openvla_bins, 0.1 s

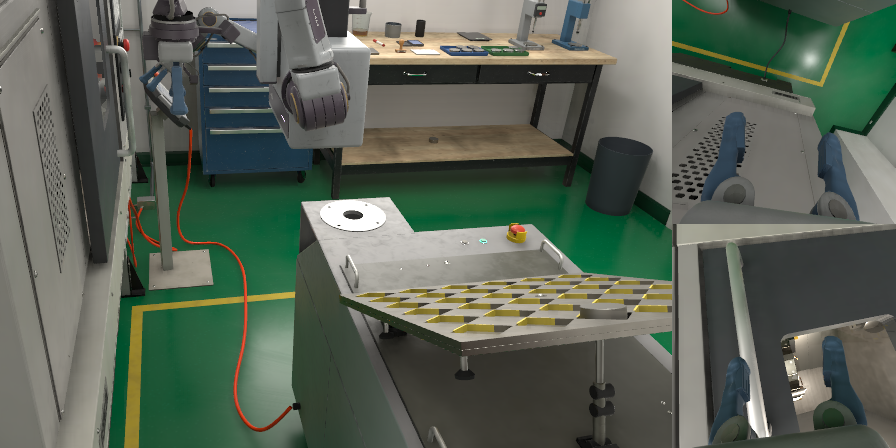R -530 -399 1775, -69 72 -3, 47 42 -77, 72. L -242 -193 964, -6 88 48, 24 48 -85, 72. Base. Camera 1738, 6 -88 -47

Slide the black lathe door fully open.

126 124 135 126 126 131 255 128 128 128 128 128 128 255 128 128 128
